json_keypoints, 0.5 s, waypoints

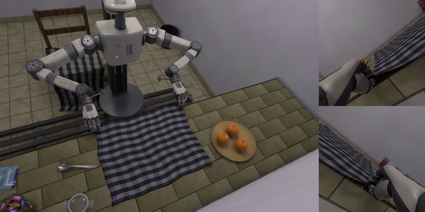R 596 -314 25, 51 0 -86, 86 0 51, 0, tips 14 48 120, 23 57 125, 4 57 124, -12 53 121, -28 55 109. L 598 220 24, 51 0 -86, -86 1 -51, 0, tips 15 -49 120, 20 -59 125, 4 -56 124, -13 -54 121, -28 -56 109. Camera 1170 -318 1044, -47 33 -82, 40 91 13
{"right": {"points": [534.4, -313.8, 128.2, 587.2, -314.2, 20.0, 604.4, -314.3, 30.2], "thumb": [14.4, 47.8, 120.1], "index": [23.4, 57.0, 124.6], "middle": [3.8, 57.3, 124.3], "ring": [-12.3, 53.4, 121.4], "little": [-27.7, 55.3, 108.9]}, "left": {"points": [536.4, 220.9, 126.7, 589.4, 220.5, 18.6, 606.6, 220.3, 28.9], "thumb": [15.3, -48.6, 120.2], "index": [19.9, -59.1, 125.1], "middle": [3.8, -56.0, 123.8], "ring": [-12.5, -54.2, 121.1], "little": [-27.8, -55.7, 109.4]}}

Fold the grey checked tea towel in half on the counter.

{"right": {"points": [515.8, -312.1, 241.6, 553.9, -312.4, 127.4, 572.3, -312.5, 135.3], "thumb": [18.5, 68.9, 108.6], "index": [20.4, 41.0, 117.6], "middle": [4.5, 48.9, 120.6], "little": [-27.6, 55.3, 108.9]}, "left": {"points": [517.4, 219.7, 239.8, 555.6, 219.2, 125.7, 574.0, 219.1, 133.6], "thumb": [19.3, -70.6, 108.2], "index": [19.8, -40.6, 117.5], "middle": [4.3, -50.3, 121.1], "ring": [-12.5, -54.2, 121.2], "little": [-27.7, -56.1, 109.4]}}
